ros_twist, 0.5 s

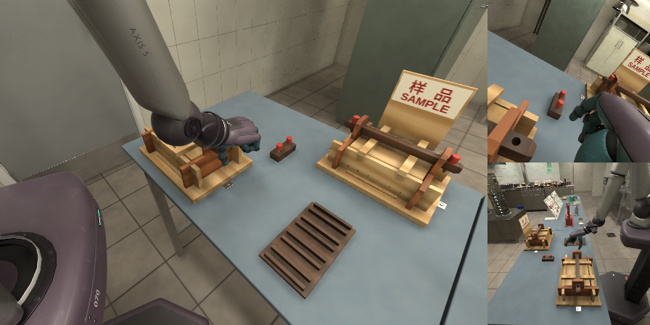R 445 227 125, 19 22 -96, 94 25 24, 52, tips 15 1 124, 15 93 125, 6 43 74, -10 40 66, -21 39 59. Base. Camera 269 -184 487, 31 67 -67, 91 -41 0

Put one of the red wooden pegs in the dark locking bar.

twist: {linear: {x: 0.109, y: 0.024, z: -0.010}, angular: {x: -0.50, y: -0.39, z: -0.24}}
gripper: {position: 0.037}
thumb: {thumb_x: 0.000, thumb_y: 0.014, thumb_z: 0.000}
index: {index_x: 0.000, index_y: -0.013, index_z: 0.001}
middle: {middle_x: 0.001, middle_y: 0.000, middle_z: -0.002}
ring: {ring_x: 0.000, ring_y: 0.000, ring_z: 0.001}
little: {little_x: -0.001, little_y: 0.000, little_z: 0.001}
cmd_vel: {linear: {x: 0.000, y: 0.000}, angular: {z: 0.000}}
